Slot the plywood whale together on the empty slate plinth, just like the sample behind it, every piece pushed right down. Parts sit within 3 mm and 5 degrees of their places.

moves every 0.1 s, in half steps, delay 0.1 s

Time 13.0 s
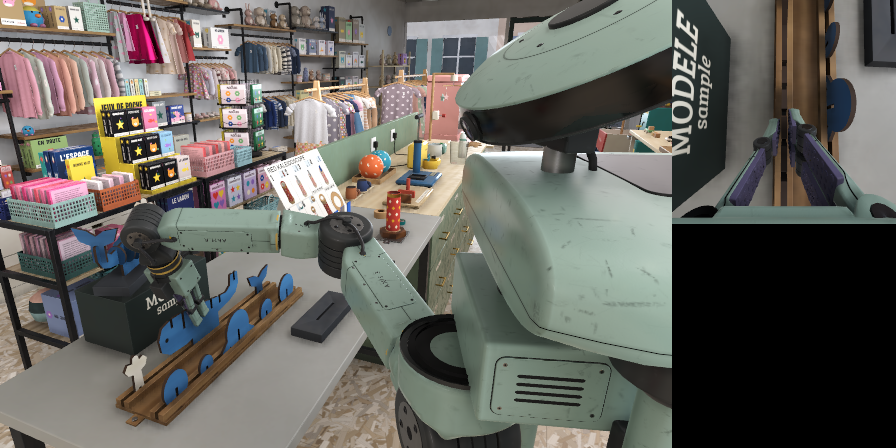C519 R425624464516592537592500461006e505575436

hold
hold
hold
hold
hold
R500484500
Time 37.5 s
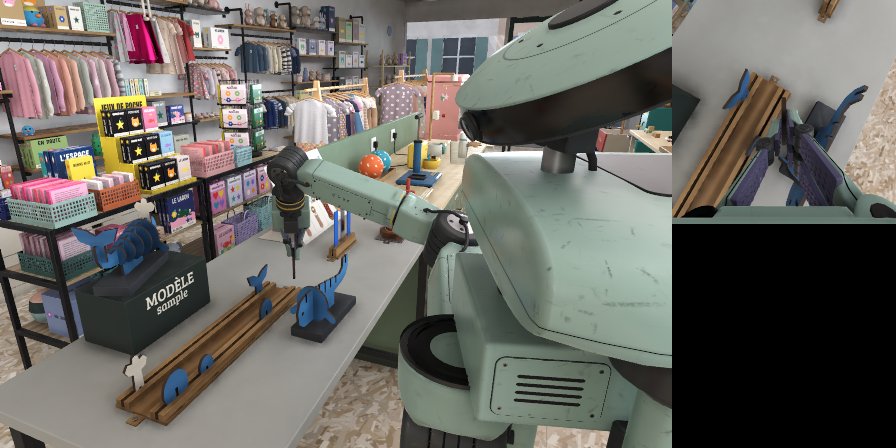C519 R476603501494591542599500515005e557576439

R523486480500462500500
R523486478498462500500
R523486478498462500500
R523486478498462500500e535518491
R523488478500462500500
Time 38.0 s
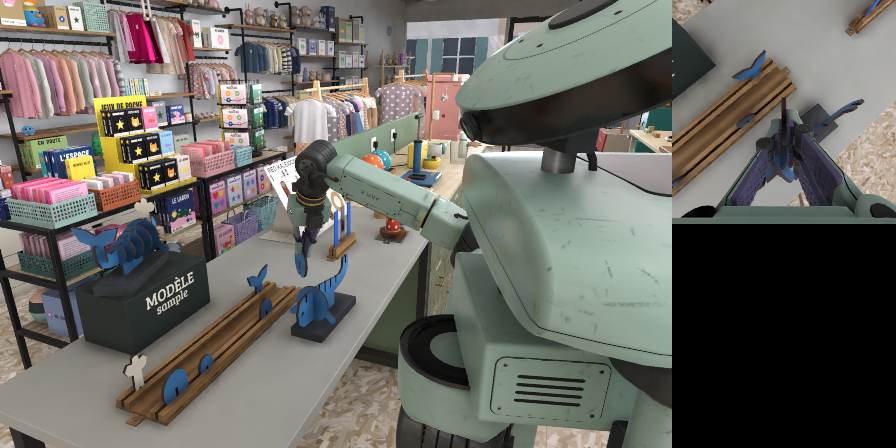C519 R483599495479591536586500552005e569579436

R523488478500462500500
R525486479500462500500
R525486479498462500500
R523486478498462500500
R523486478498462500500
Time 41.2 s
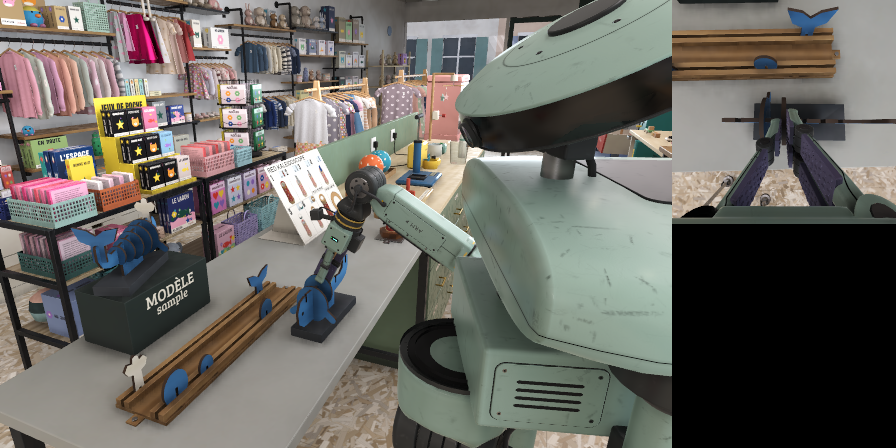C519 R493613485462591518542500591005e582602431

R502522500500500500514
R500510502500500500508
hold
hold
R500500500
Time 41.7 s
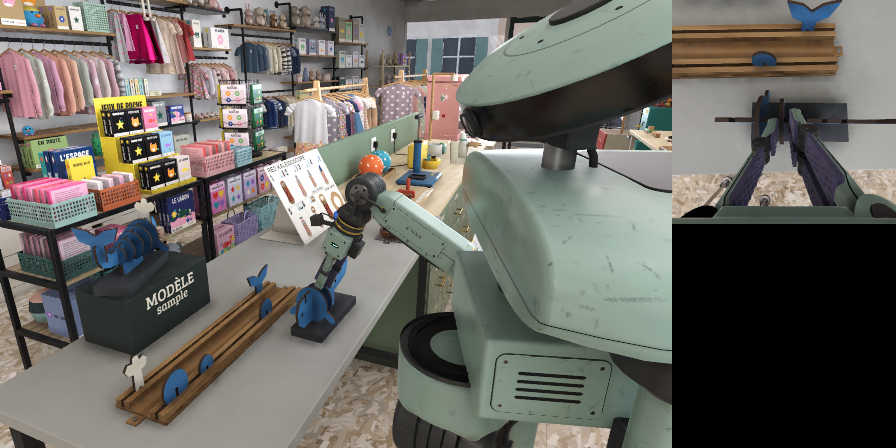C519 R493616485462591518542499591014e582604431

R500494500
R500486500
R500484500
R500488500
hold
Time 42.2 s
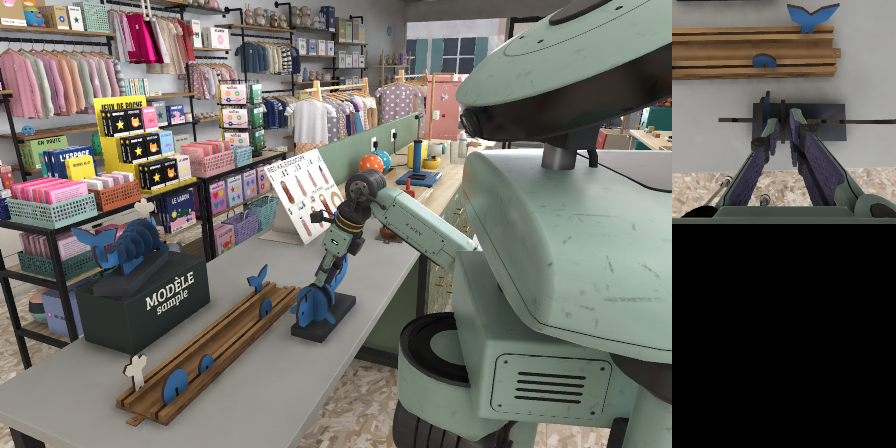C519 R493613485462591518542499591014e582602431

hold
R500498500500500500492
hold
hold
hold
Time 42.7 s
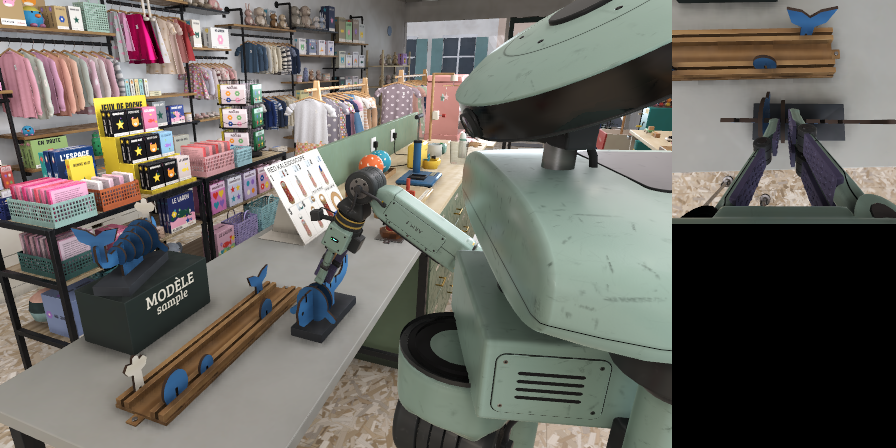C519 R493613485462591518542499591003e582602431

R500502500500500500495
R500508500
R500512500
R500512500
R500510500
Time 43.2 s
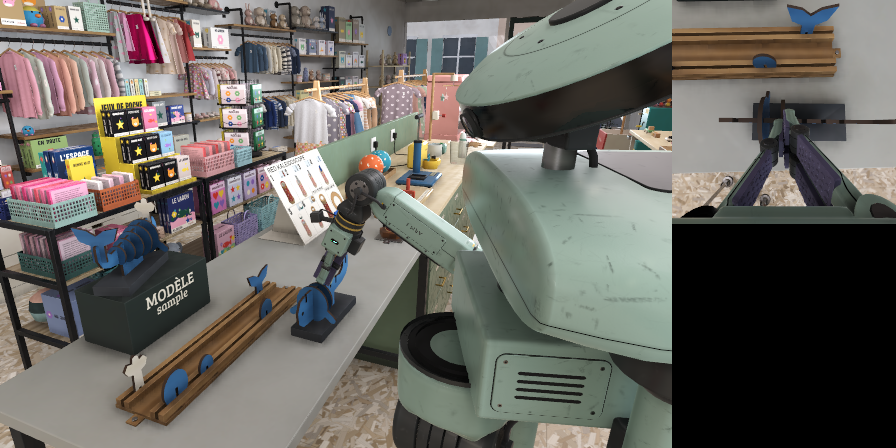C519 R493615485462591518542500591000e582603431

hold
R500506500
hold
hold
R498498500
R498488500
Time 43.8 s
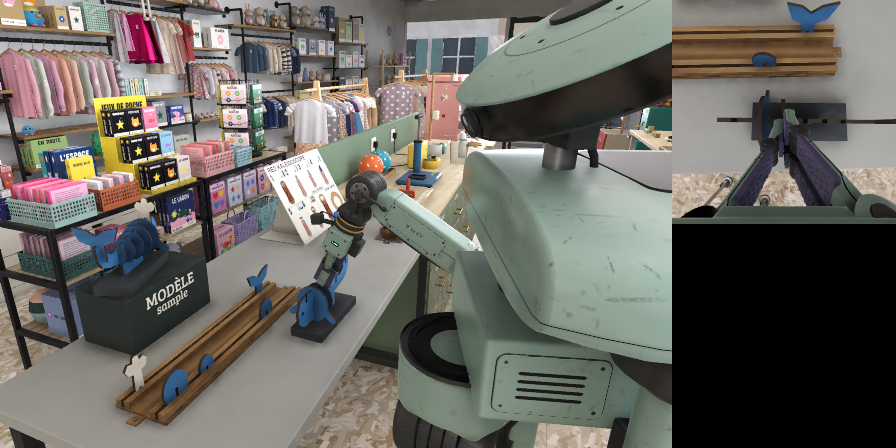C519 R493614485462591518542500591000e582603431

R498476500
R498470498500502500524
R491466492500506500500
R483464484498512500500
R471472471498518500500
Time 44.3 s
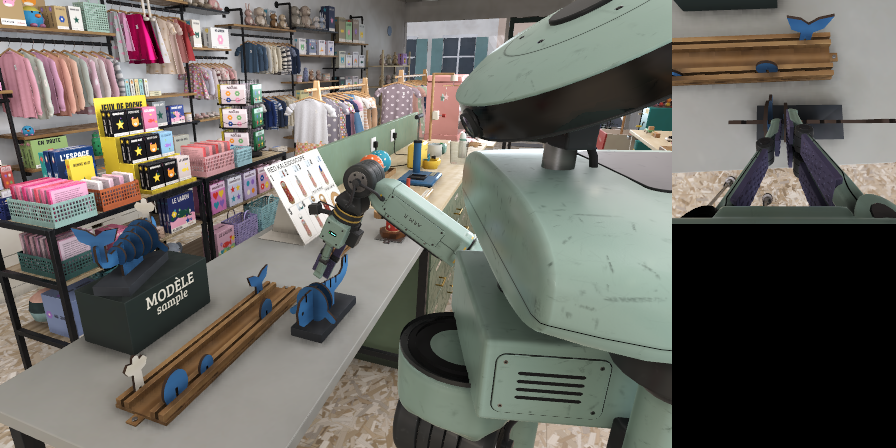C519 R491606483464591520548500588018e581598432

R461486461500526500500
R451498451500532500500
R448506448500534500500
R444510443500536500500
R444512443498536500500
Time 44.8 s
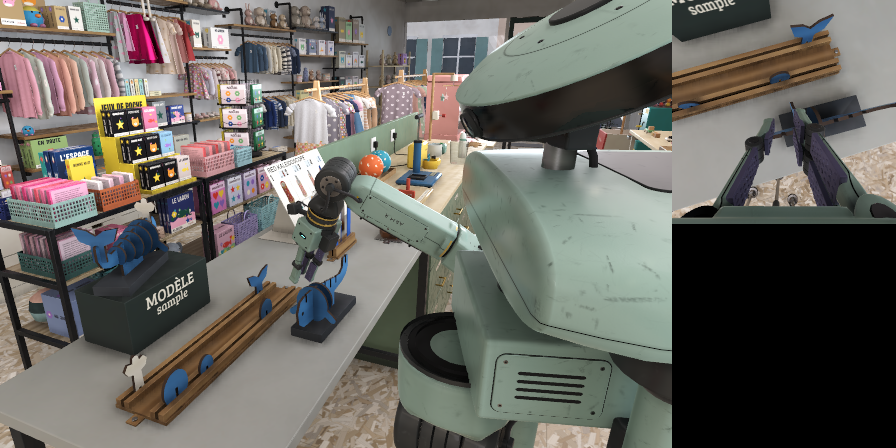C519 R479606471470591529569500572024e575592435

R446512446498536500500
R446510446500536500500
R444510443500538500500e449444512
R444510443498538502500e443438508
R444510443498538502500e433446508
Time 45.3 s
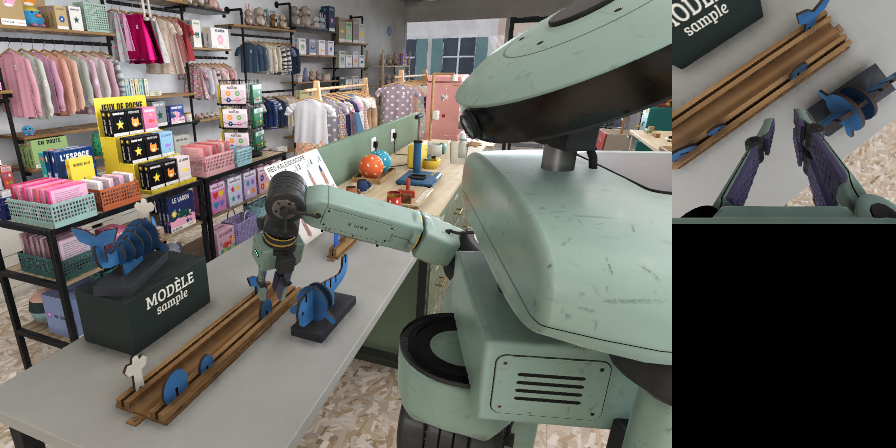C519 R463609455483591537591500542024e562580439

R445510441498536500500e420462512
R446512444498536500500e414468509
R446510446500536500500e411472506
R444510443500536500500e408474501
R444510443500536500500
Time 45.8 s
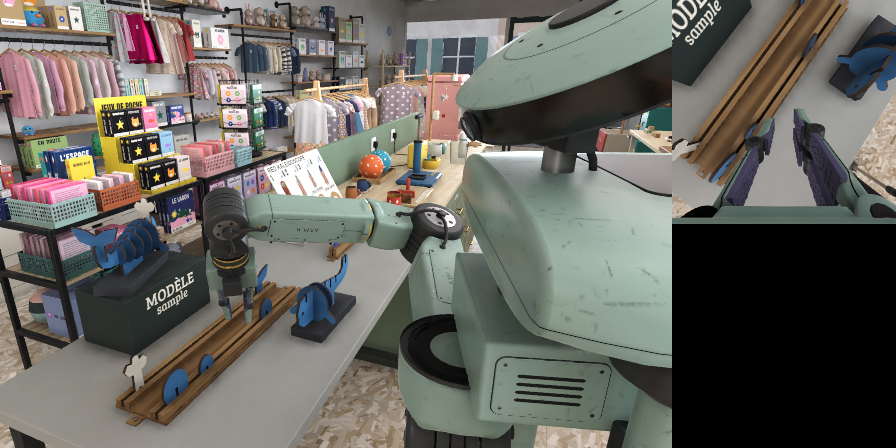C519 R450612441495592540599500513024e539571440

R446512444500536500500
R446510444498536502500
R444510443498536502500e406482480
R446510444500536500500e412466469
R450510447500534500500e419470467
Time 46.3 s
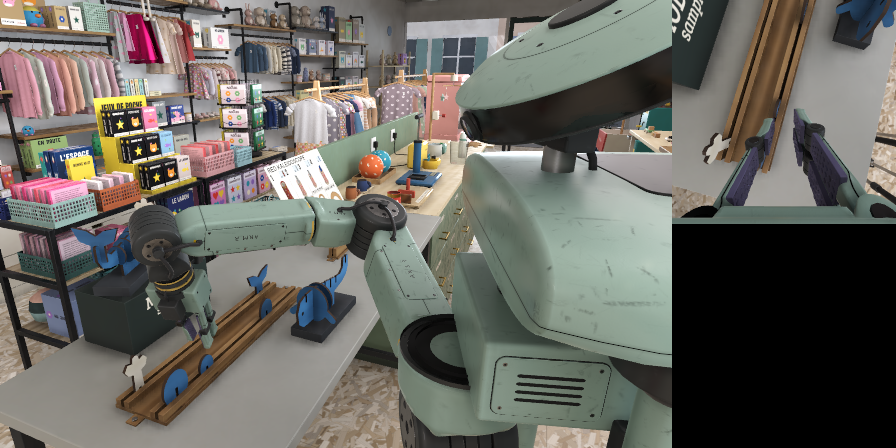C519 R434615424510592539597500476024e514565435

R455508454500530502500e430488471
R465508464498524502500
R477504475500516500500
R488502487500508500500
hold
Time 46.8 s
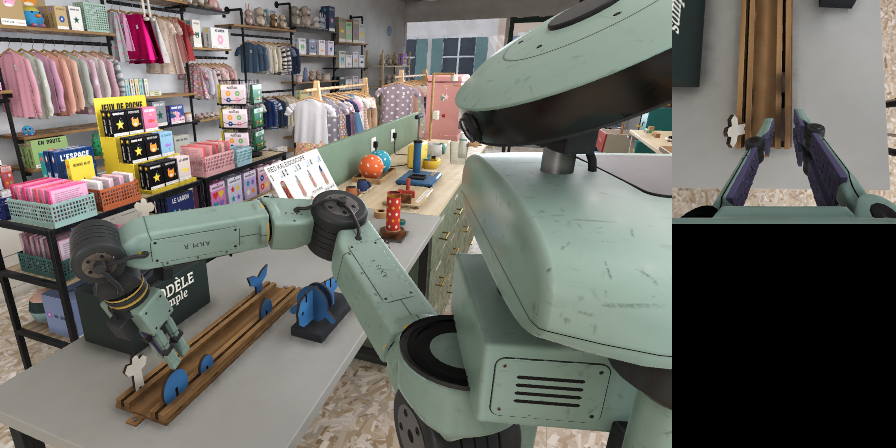C519 R427616417516592536592500460024e500563430

hold
hold
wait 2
R498508498
R497518495
R497530493
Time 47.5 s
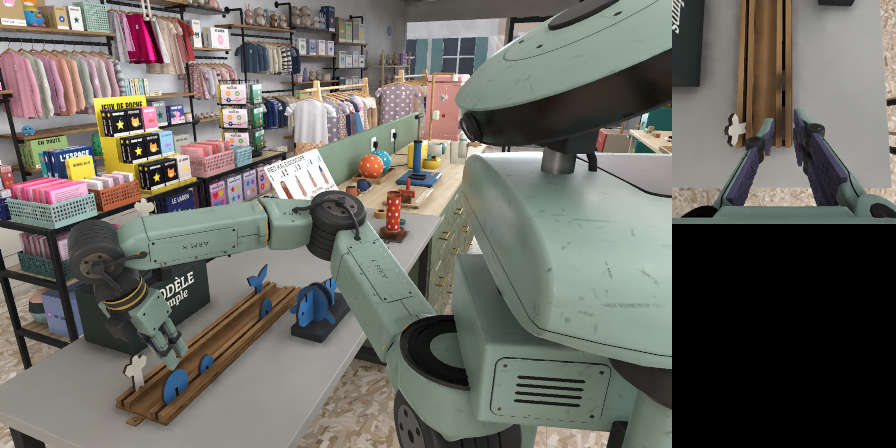C519 R427618417516592536592500461024e500564430

R499536496
R498536498
R498532500
R500524500
R500516498
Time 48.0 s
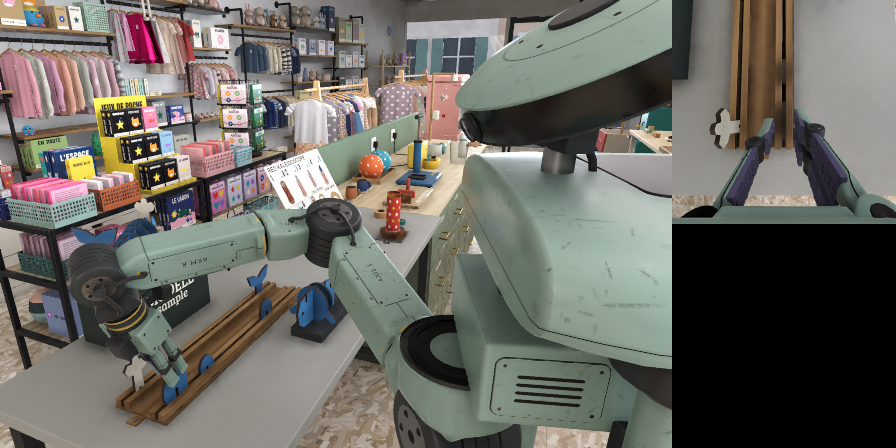C519 R426627416516592536592500461024e499568431

hold
hold
R500500500500500500476
hold
hold
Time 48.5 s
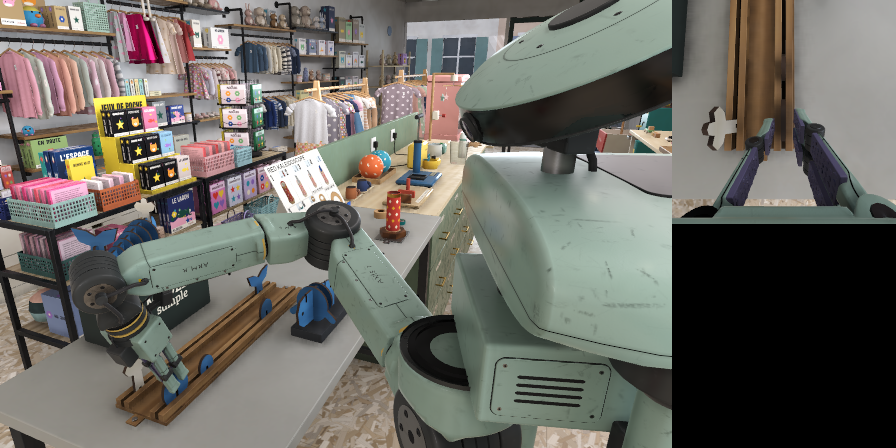C519 R426627416516592536592500461020e499568431

hold
hold
hold
hold
hold
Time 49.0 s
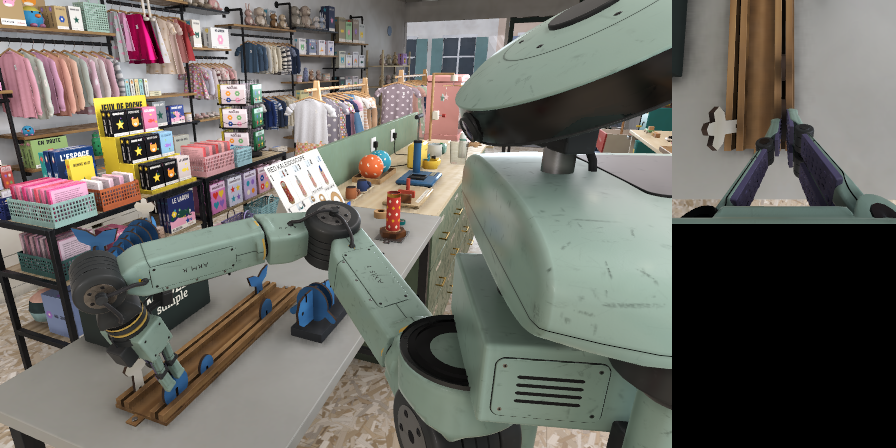C519 R426627416516592536592500461005e499568431

hold
hold
R500484500
R500466502
R504446503500498500500
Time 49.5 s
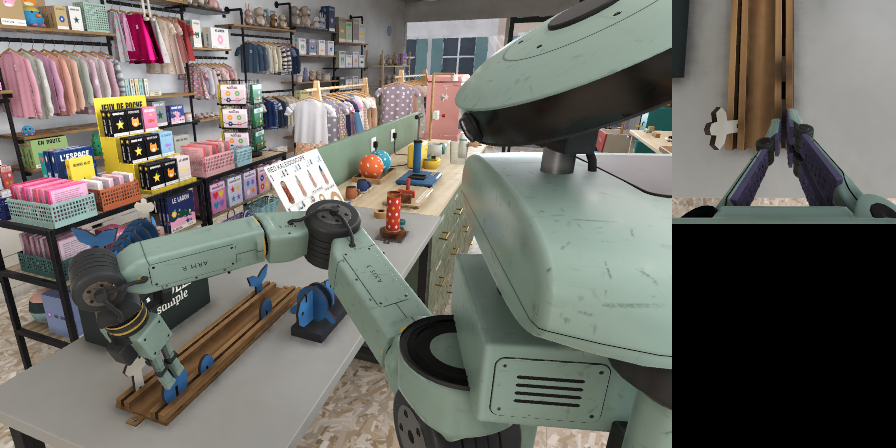C519 R426623416516592536592500461005e499567431

R509438508500494500500
R518436520500488500500
R530444533500482500500
R543456548500474500500
R551468558500468500500
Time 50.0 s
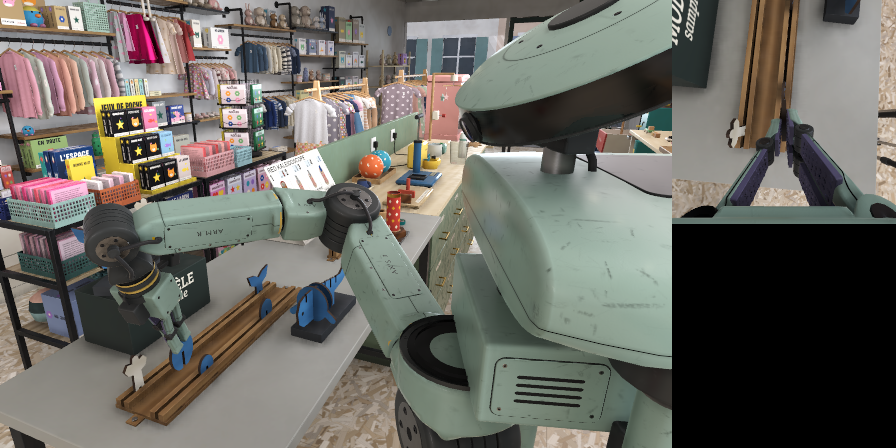C519 R433609423510592538597500474005e511560432

R558474565500464500500e593506526
R561476568500462498500
R562480566500462498500
R558482565500462500500
R561482568500462500500
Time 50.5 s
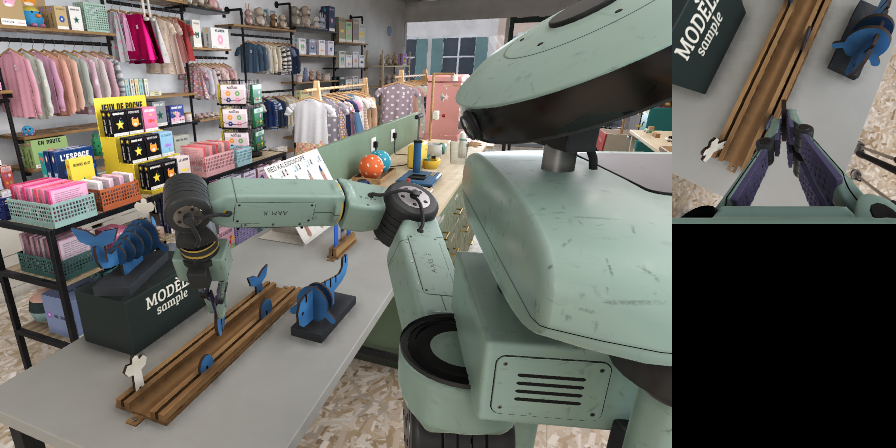C519 R448603440497592539600500508005e537563438

R562482566500462500500
R560484564502462498500
R560484566502462498500
R560486566500462500500
R560488566500462500500
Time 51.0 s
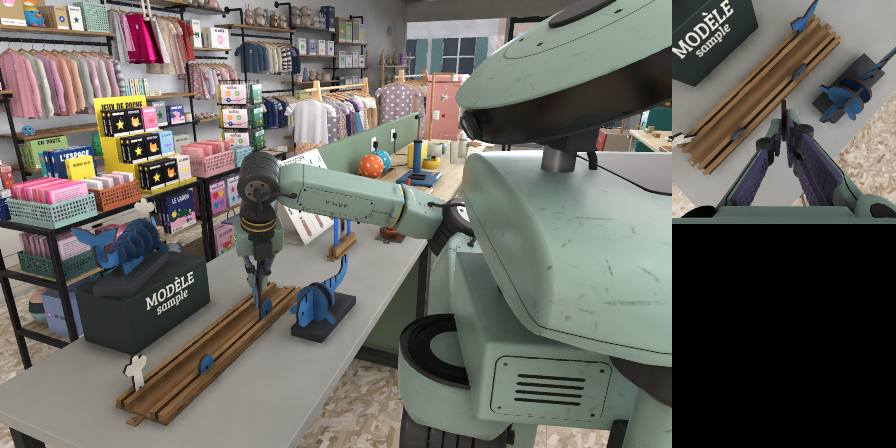C519 R464599458483592536591500542005e560571437

R560490566500462500500
R562490566500462500500
R562492566500462498500
R562494566502462498500
R560496566502462500500
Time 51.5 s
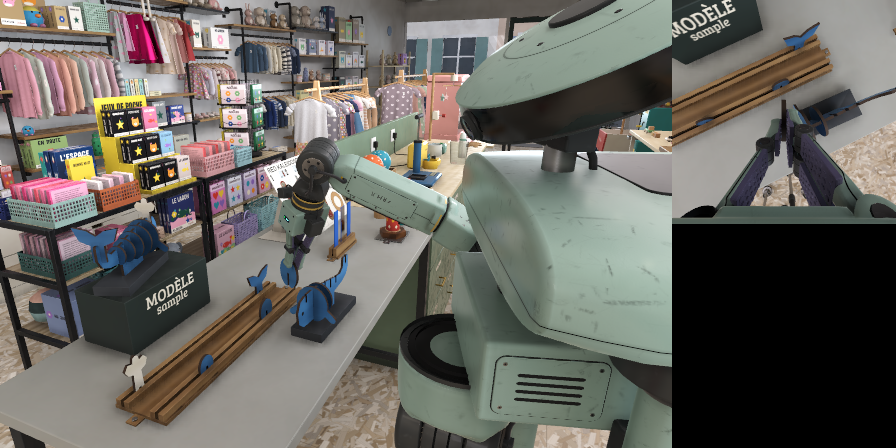C519 R482596477471592527568500573005e574581434

R560496564500462500500
R557496561500464500500
R552496556502466498500
R538500541502476498500
R529500529500484500500
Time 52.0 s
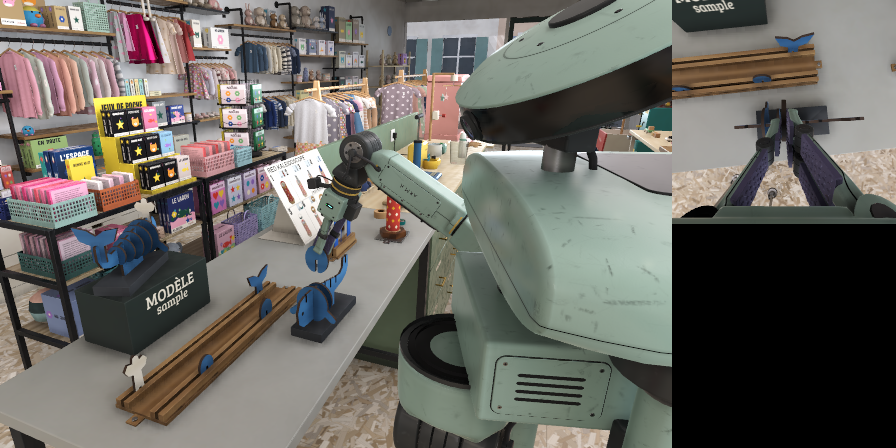C519 R495595490465592518546500589005e578586433

R515500515500490500500
hold
hold
R500508500
R500522500
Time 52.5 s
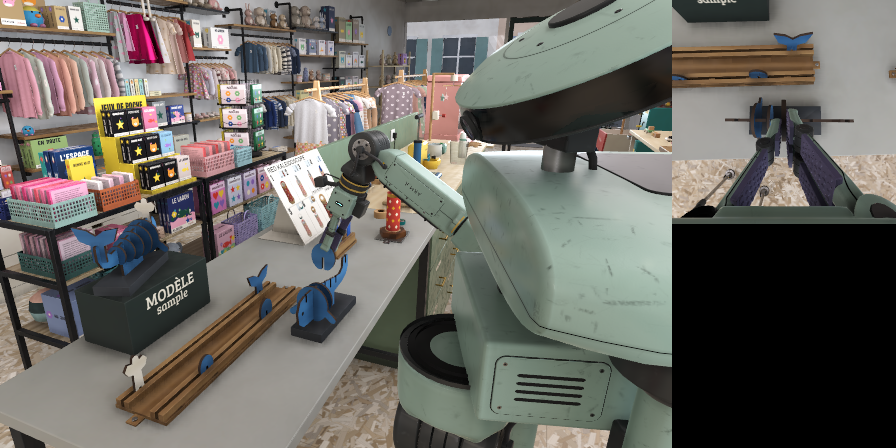C519 R496596492464592517542500591005e578586433

R500540500
R500552500
R500554500
R500550500e506538499
R500540500
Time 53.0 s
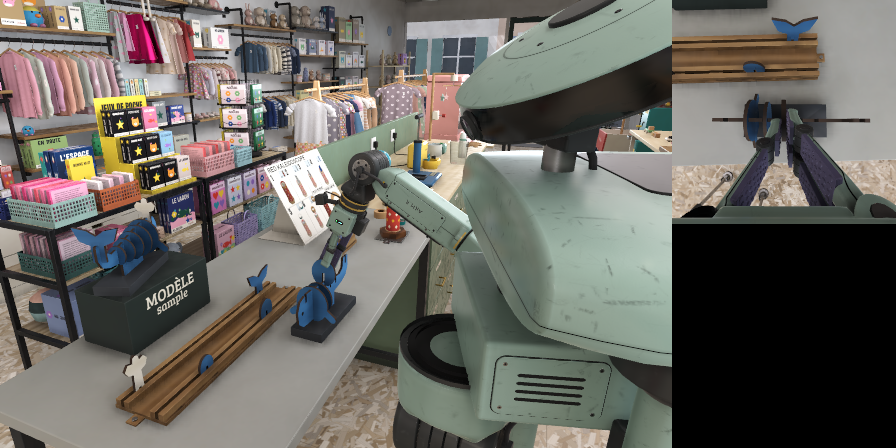C519 R496610492464592517542500591005e581595432

R500526500
R500516500
R500510500
hold
hold
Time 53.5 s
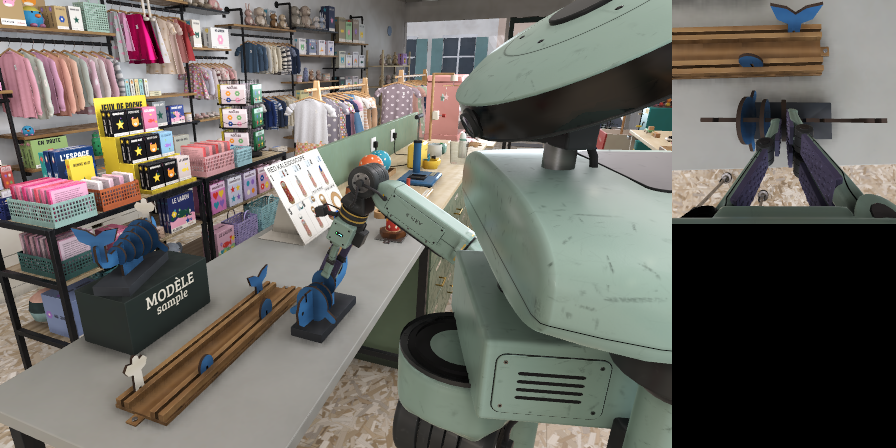C519 R496613492464592517542500591005e581598432

hold
hold
hold
R502500502
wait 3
R500508500
